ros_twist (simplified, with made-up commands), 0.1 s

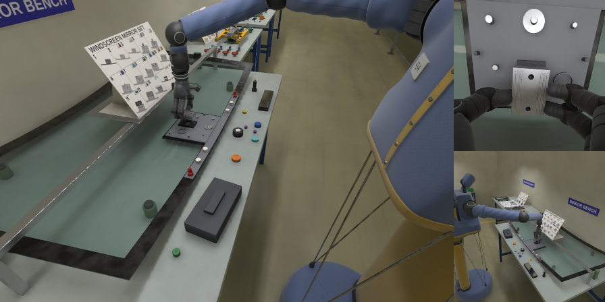R 860 -418 91, 1 1 -100, 6 100 1, 43, tips 0 -34 159, 15 32 160, -15 31 160. Base. Camera 444 540 701, 17 -76 -63, -98 -22 0

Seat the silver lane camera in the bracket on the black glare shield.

twist: {linear: {x: -0.001, y: 0.007, z: -0.011}, angular: {x: 0.10, y: 0.03, z: 0.09}}
gripper: {position: 0.028}
thumb: {thumb_x: 0.000, thumb_y: 0.000, thumb_z: 0.000}
index: {index_x: 0.000, index_y: 0.000, index_z: 0.000}
middle: {middle_x: 0.000, middle_y: 0.000, middle_z: 0.000}
cmd_vel: {linear: {x: 0.000, y: 0.000}, angular: {z: 0.00}}
